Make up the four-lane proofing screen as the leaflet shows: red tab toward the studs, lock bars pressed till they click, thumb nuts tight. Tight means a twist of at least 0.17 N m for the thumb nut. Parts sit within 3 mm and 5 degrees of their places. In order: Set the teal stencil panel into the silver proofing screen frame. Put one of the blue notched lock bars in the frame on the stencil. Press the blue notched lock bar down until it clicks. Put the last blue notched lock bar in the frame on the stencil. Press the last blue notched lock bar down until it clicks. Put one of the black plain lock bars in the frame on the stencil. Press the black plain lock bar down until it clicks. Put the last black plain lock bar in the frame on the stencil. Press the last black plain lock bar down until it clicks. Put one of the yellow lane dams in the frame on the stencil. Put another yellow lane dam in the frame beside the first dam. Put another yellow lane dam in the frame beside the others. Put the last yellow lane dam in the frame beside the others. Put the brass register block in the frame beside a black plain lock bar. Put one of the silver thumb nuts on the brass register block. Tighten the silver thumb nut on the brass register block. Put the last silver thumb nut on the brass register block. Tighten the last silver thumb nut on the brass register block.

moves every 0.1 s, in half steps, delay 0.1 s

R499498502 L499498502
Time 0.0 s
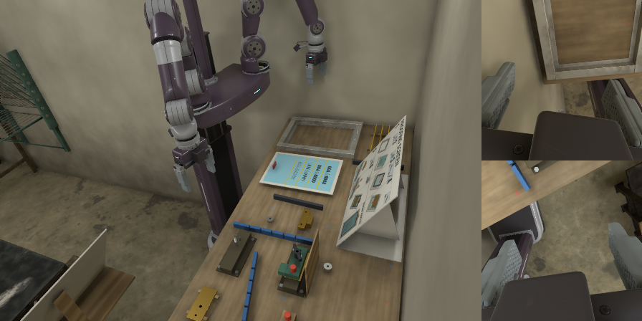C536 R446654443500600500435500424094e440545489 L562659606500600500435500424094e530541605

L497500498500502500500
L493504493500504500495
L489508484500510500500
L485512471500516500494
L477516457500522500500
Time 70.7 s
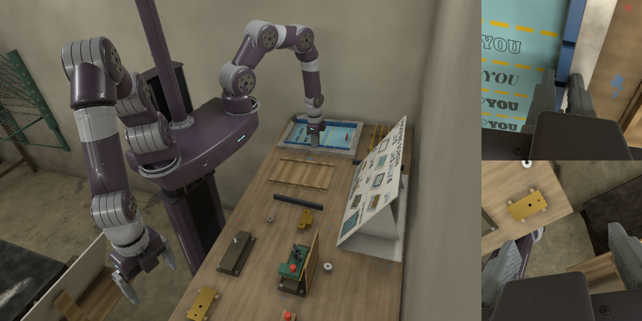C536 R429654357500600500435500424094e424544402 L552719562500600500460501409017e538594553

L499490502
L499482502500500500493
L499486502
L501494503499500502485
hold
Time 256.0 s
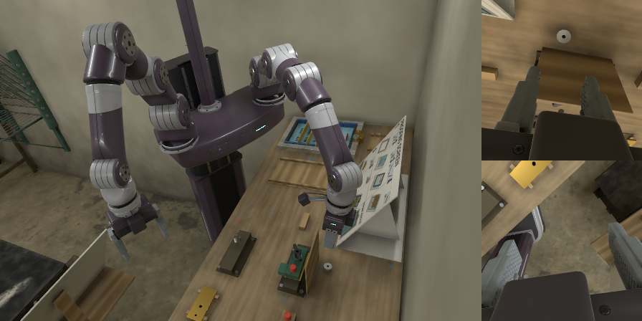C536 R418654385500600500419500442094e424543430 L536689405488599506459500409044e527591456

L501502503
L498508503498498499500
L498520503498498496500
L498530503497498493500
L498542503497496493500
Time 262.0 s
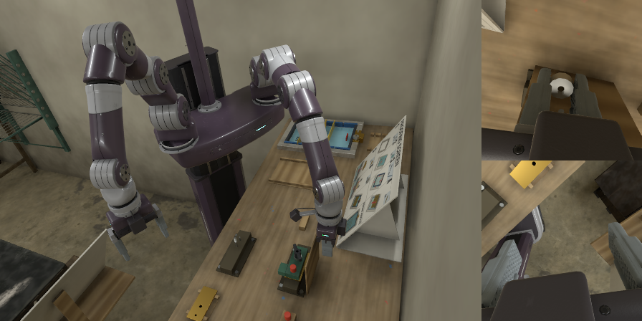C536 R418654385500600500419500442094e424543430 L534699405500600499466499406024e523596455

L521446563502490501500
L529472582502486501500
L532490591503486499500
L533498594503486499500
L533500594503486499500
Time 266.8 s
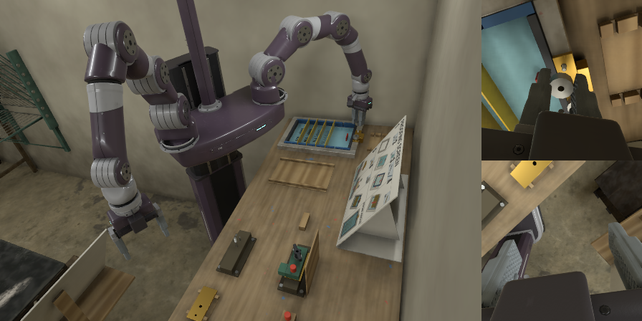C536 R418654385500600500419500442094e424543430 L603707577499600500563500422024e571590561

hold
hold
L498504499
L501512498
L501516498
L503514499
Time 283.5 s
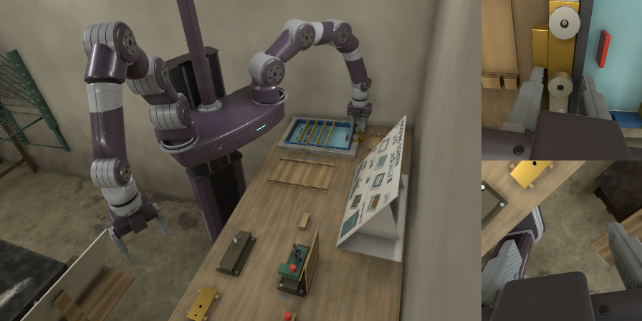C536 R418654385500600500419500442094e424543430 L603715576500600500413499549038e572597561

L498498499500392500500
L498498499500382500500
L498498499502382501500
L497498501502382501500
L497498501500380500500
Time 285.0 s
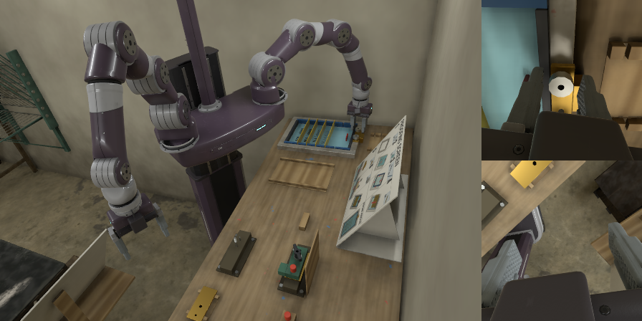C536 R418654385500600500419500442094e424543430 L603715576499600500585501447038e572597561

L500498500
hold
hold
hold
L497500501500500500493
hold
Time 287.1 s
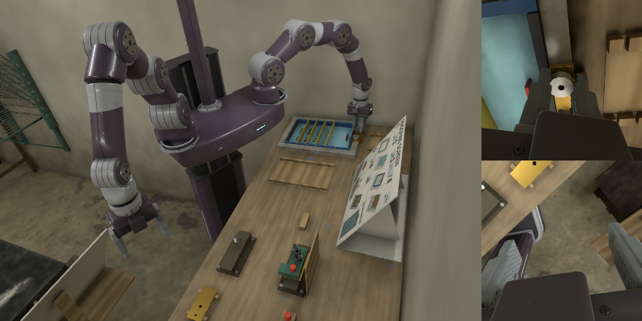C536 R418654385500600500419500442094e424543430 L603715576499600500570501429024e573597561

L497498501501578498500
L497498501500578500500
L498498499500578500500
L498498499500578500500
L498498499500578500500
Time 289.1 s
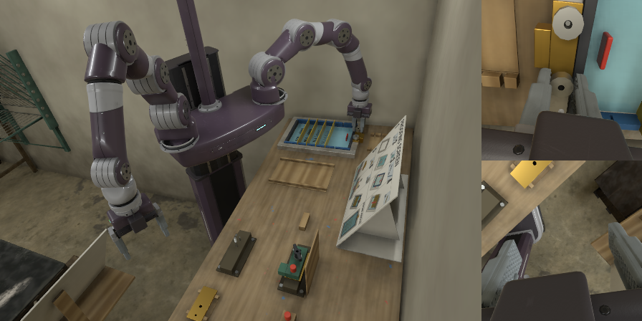C536 R418653386500600500419500442094e424543430 L603715576500600501414499550024e573597561

hold
hold
L498498499500500500514
hold
hold
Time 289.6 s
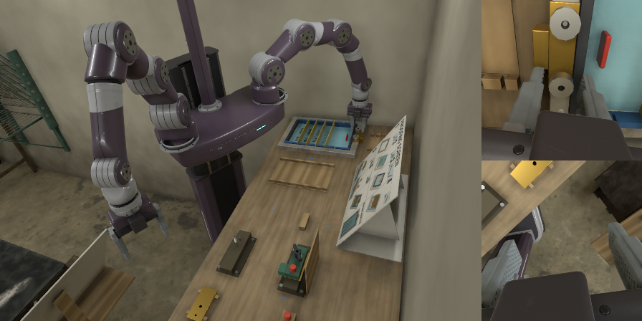C536 R418653385500600500419500442094e424543430 L603715576500600500415499552038e573597561

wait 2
L499498502500472500500
L499498502500426500500
L497498501500394500500
L497498501500382500500
L498498499502380501500
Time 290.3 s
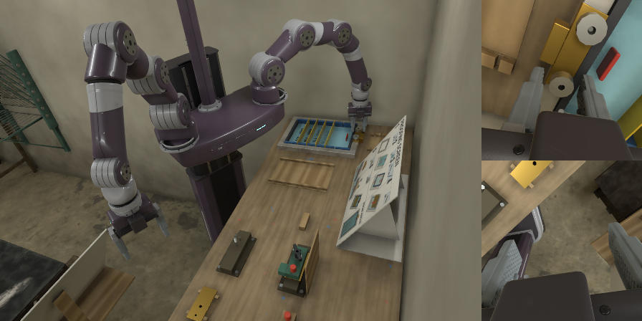C536 R418654385500600500419500442094e424543430 L603715576499600500400499507038e573597561

L498498499502382501500
L498498499500382500500
L499498502500382500500
L499498502502382501500
L498498499502382501500
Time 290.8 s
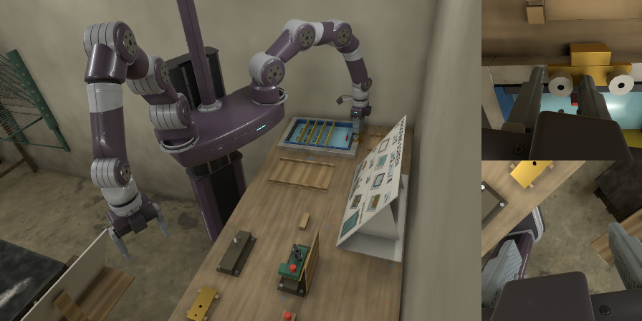C536 R418654385500600500419500442094e424543430 L603715576499600500451499413038e573597561

L498498499501382498500
L498498499501382498500
L500498500500382500500
L500498500500382500500
L497498501500408500500
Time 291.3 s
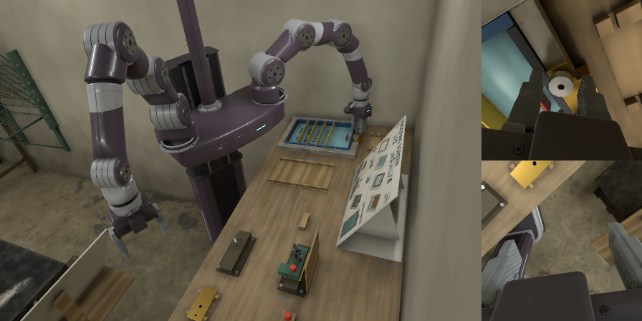C536 R418654385500600500419500442094e424543430 L603715576499600500557500418038e572597561

L497498501500456500500
hold
hold
hold
hold
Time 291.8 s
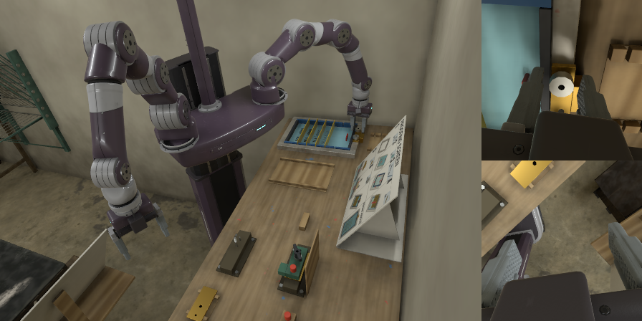C536 R418654385500600500419500442094e424543430 L603715576499600499586501448038e572597561

L498500499500500500493
hold
hold
L499498502500500500493
hold
L499498502500500500493
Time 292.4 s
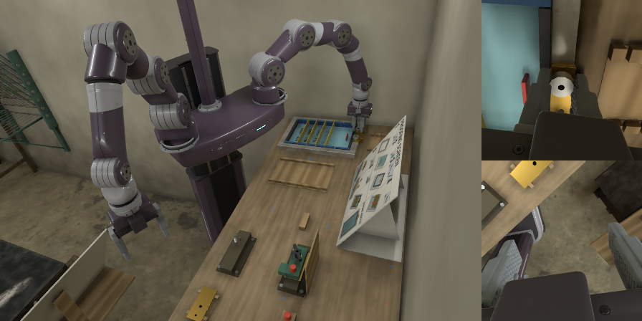C536 R418654385500600500419500442094e424543430 L603715576499600499586501448024e572597561

hold
hold
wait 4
L498498499501518498500
L498498499501550498500
L497498501498572499500
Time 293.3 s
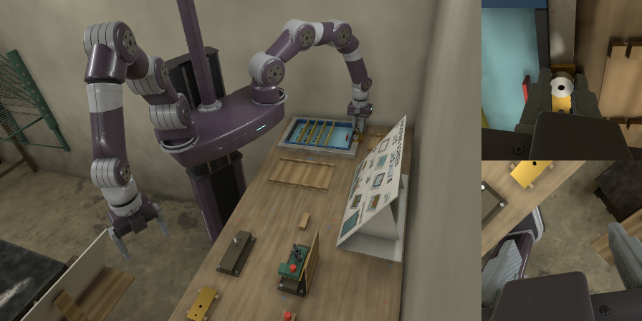C536 R418654385500600500419500442094e424543430 L603715576499600500580501439024e572597561

L497498501497578501500
L499498502500578500500
L500498500500578500500
L500498500500578500500
L500498500500578500500
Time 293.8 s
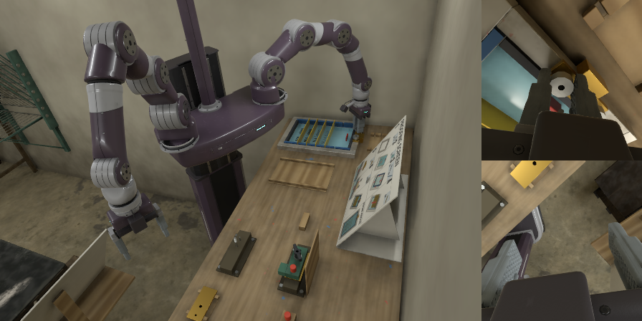C536 R418654385500600500419500442094e424543430 L603715576498600499518500402024e572597561

L498498499500578500500
L498498499500580500500
L498498499500580500500
L498498499498578499500
L498498499498578499500
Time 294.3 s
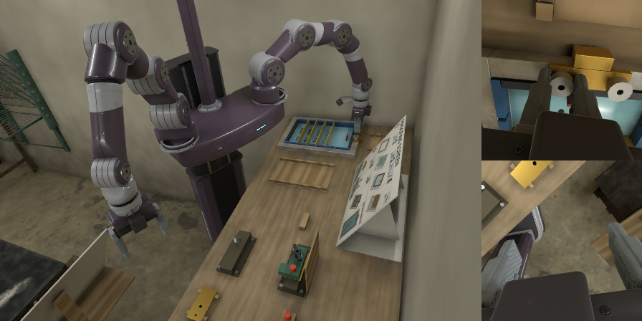C536 R418653385500600500419500442094e424543430 L603715576499600501446500416024e573597561

L498498499500578500500
L497498501500578500500
L498498499500578500500
L498498499500578500500
L498498499498578499500
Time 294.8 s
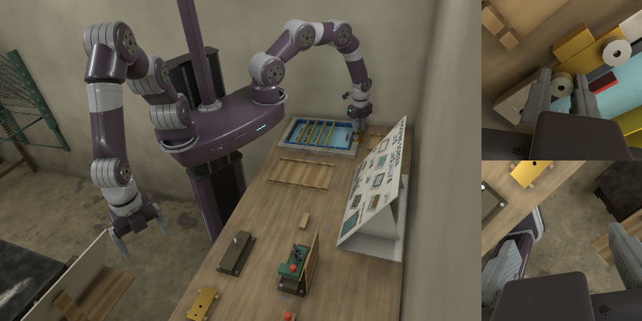C536 R418654385500600500419500442094e424543430 L603715576499600501403499475023e573597561

L497498501498578499500
L499498502500580500500
L499498502500580500500
L499498502500560500500
L499498502500528500504
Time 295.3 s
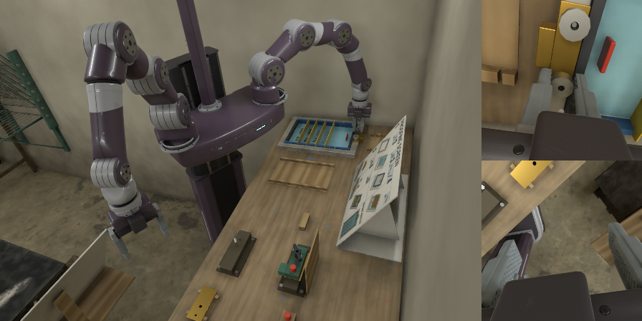C536 R418654385500600500419500442094e424543430 L603715576500600500411500546023e573597561

hold
hold
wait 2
L499498502500500500515
hold
hold
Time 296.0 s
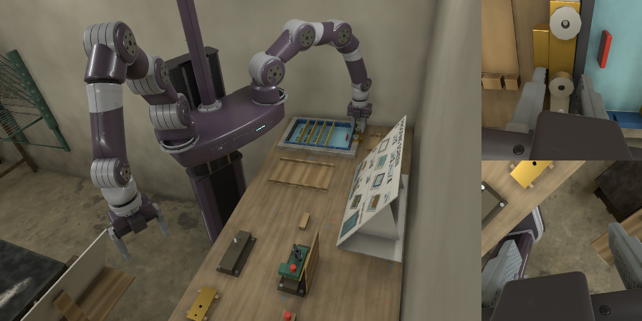C536 R418654385500600500419500442094e424543430 L603715576500600501415500552037e573597561

hold
hold
L497498498500474500500
L497498498500426500500
L498498499500392500500
L500498500500382500500
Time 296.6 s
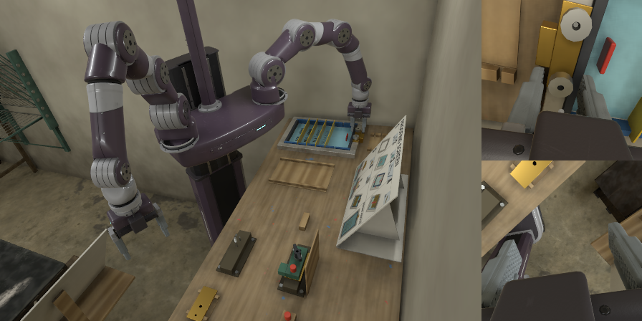C536 R418654385500600500419500442094e424543430 L603715576500600500404500529037e573597561

L500500500502382501500
L498500499502382501500
L497498501500382500500
L497496501500382500500
L498498499502382501500
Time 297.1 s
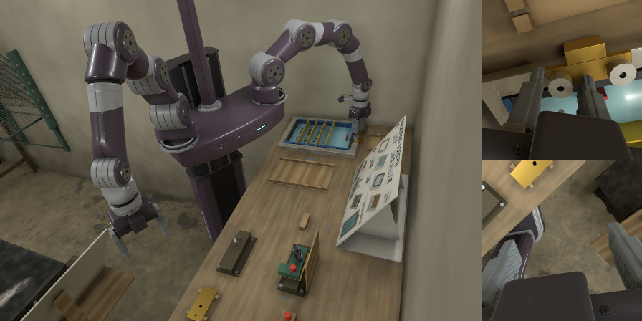C536 R418654385500600500419500442094e424543430 L603715576499600500433499426037e573597561

L500498500502382501500
L500498500501382498500
L498498499501382498500
L497498501500382500500
L497498501500382500500
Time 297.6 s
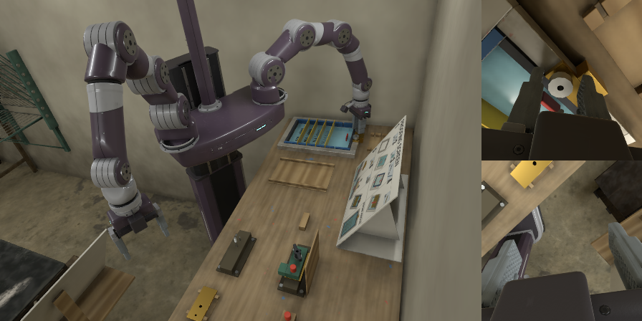C536 R418654385500600500419500442094e424543430 L603715576499600500537501407037e573597561

L498498499500408500500
L498498499500456500500
hold
L499498502
L499498502500500500500
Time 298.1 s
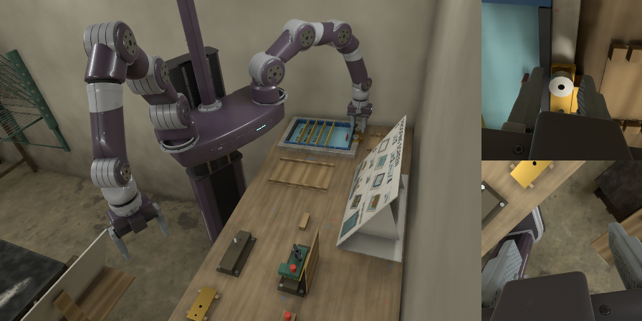C536 R418654385500600500419500442094e424543430 L603715576499600499585501448037e572597561

hold
hold
L498498499500500500493
hold
L500498500500500500493
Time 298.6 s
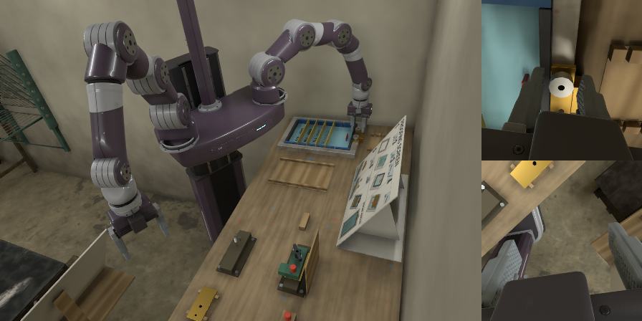C536 R418654385500600500419500442094e424543430 L603715576498600499586501448031e572597561

hold
L497500501501500498493
hold
hold
hold
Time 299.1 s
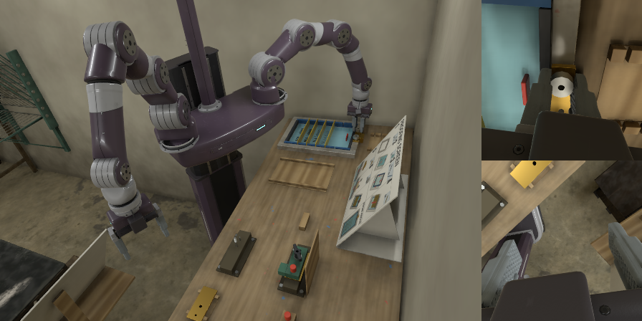C536 R418654385500600500419500442094e424543430 L603715576499600500586501448022e572597561

L498498499500500500493
L498498499500500500504
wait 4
L497498501499518502500
L497498501499550502500
L497498501500572500500
L498498499500578500500
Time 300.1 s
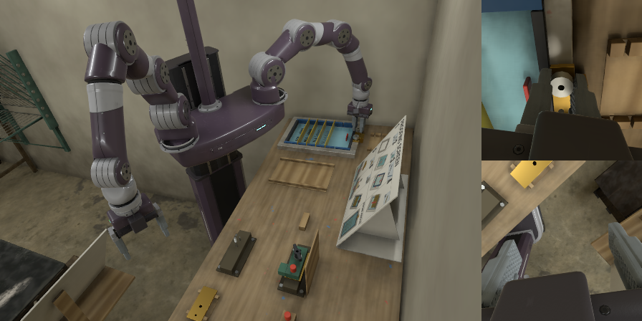C536 R418654385500600500419500442094e424543430 L603715576499600500575501434022e572597561

L498498499498578499500
L498498499498578499500
L498498499500578500500
L498498499500580500500
L498498499500580500500
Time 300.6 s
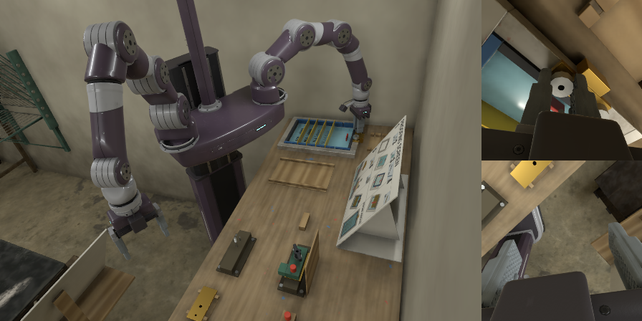C536 R418653386500600500419500442094e424543430 L603715576499600500511500401022e573597561

L498498499500578500500
L498498499500578500500
L498498499500578500500
L498498499499578502500
L498498499499578502500
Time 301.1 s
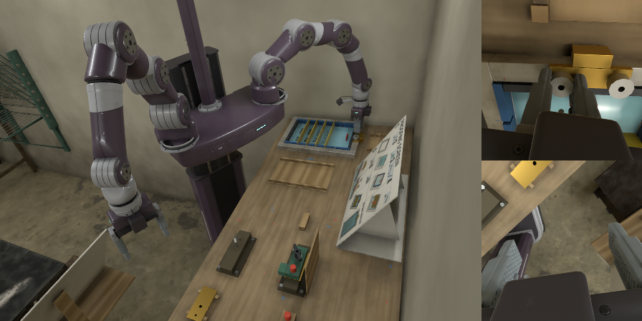C536 R418653386500600500419500442094e424543430 L603715576499600501440500420022e573597561

L498498499500578500500
L498498499498580499500
L498498499498580499500
L500498500500578500500
L500498500500578500500
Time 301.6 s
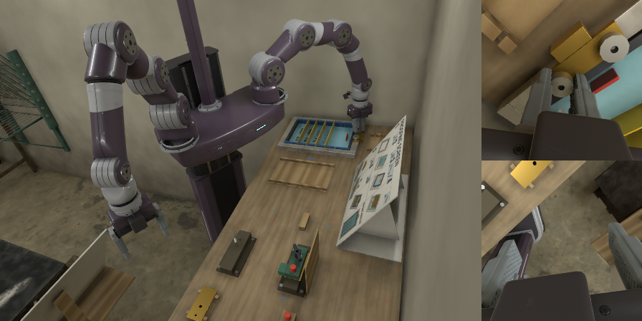C536 R418653386500600500419500442094e424543430 L603715576499600501402500482022e573597561

L498498499500578500500
L498498499500578500500
L498498499498560499500
L498498499500530500500
L498498499500508500500
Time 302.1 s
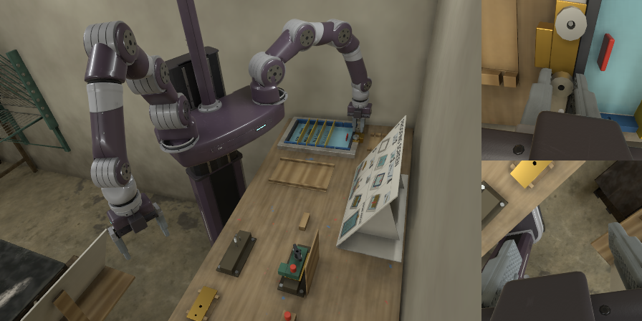C536 R418653386500600500419500442094e424543430 L603715576500600501413500549022e573597561

hold
hold
L498498499500500500515
hold
hold
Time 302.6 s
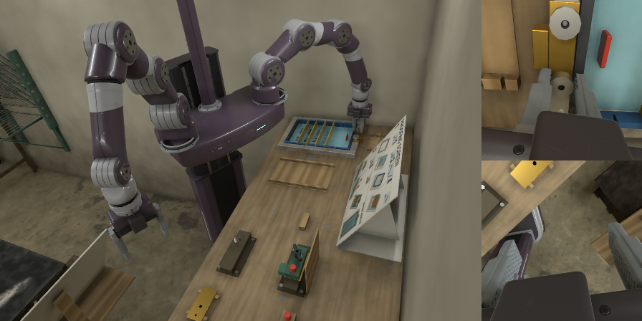C536 R418653385500600500419500442094e424543430 L603715576500600501415499552036e573597561

hold
hold
L499498502500474500500
L499498502500426500500
L497498501500392500500
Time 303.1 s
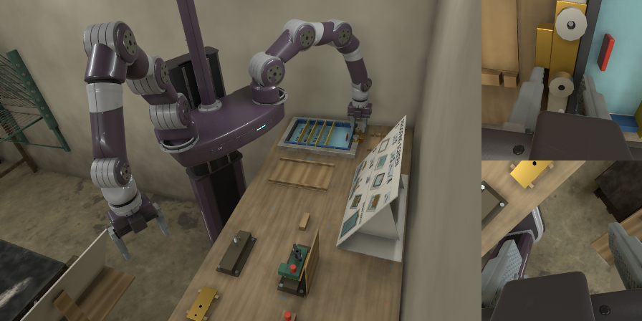C536 R418654385500600500419500442094e424543430 L603715576500600501408499539037e573597561

L497498501500382500500
L498498499502382501500
L498498499502382501500
L498498499500382500500
L497498501500382500500
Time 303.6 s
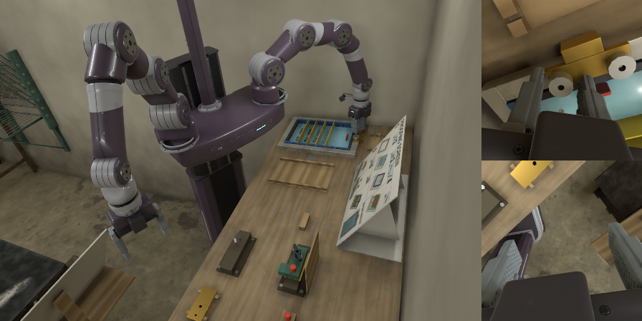C536 R418654385500600500419500442094e424543430 L603715576499600501424499435037e573597561

L497498501502380501500
L498498499502382501500
L500498500501382498500
L500500500501382498500
L499498502500382500500
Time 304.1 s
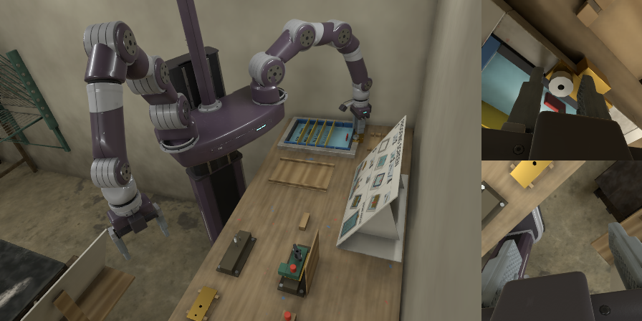C536 R418654385500600500419500442094e424543430 L603715576499600500526500404037e573597561

L497498501500382500500
L498498499500408500500
L498498499500456500500
hold
hold
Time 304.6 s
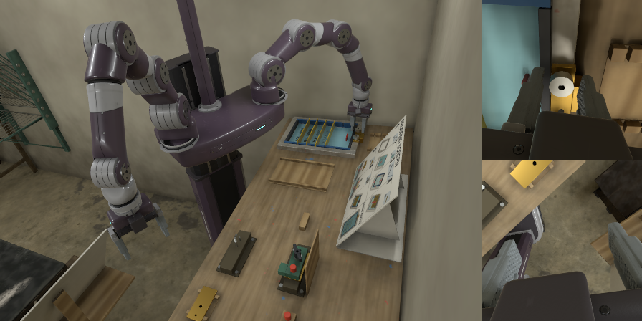C536 R418654385500600500419500442094e424543430 L603715576499600499585501448037e572597561

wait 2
L500498500500500500493
hold
L498498499500500500493
L497498501500500500493
L497498501500500500493
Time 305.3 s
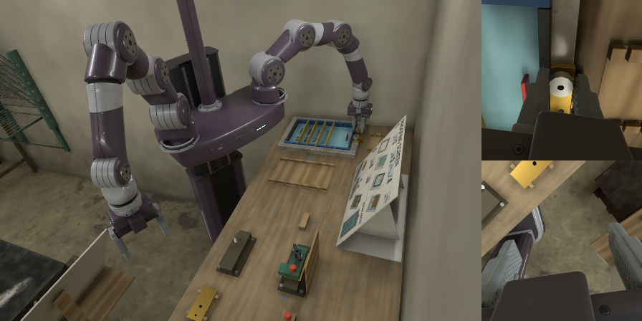C536 R418654385500600500419500442094e424543430 L603715576498600499585501448026e573597561

L499498502500500500493
hold
L500498500500500500493
L500498500500500500504
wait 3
L499498502500518500500
L499498502500550500500
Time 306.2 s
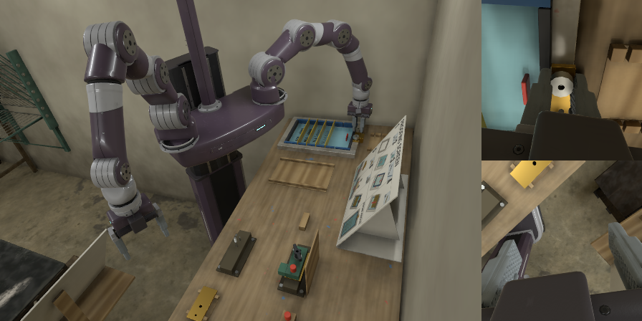C536 R418654385500600500419500442094e424543430 L603715576498600499584501446022e573598561

L497498501498572499500
L498498499498578499500
L498500499500578500500
L497500501500578500500
L497500501500580500500
